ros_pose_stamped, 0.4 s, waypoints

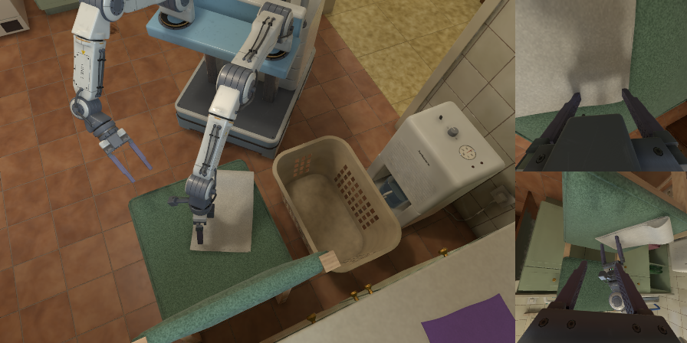R 859 -29 656, 36 77 -53, -91 42 0, 52. L 919 187 513, 22 0 -98, 91 37 20, 79. Camera 1167 431 1606, -42 -12 -90, -36 93 4
right_pose: {position: {x: 0.8594, y: -0.0286, z: 0.6556}, orientation: {x: -0.468, y: 0.739, z: 0.261, w: 0.408}}
right_gripper: {position: 0.0520}
left_pose: {position: {x: 0.9191, y: 0.1872, z: 0.5134}, orientation: {x: 0.558, y: 0.822, z: 0.062, w: 0.089}}
left_gripper: {position: 0.0790}

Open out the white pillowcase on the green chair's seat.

right_pose: {position: {x: 0.8597, y: -0.0285, z: 0.6553}, orientation: {x: -0.468, y: 0.739, z: 0.261, w: 0.407}}
left_pose: {position: {x: 0.8662, y: 0.1800, z: 0.5014}, orientation: {x: 0.618, y: 0.786, z: 0.006, w: 0.003}}
left_gripper: {position: 0.0800}
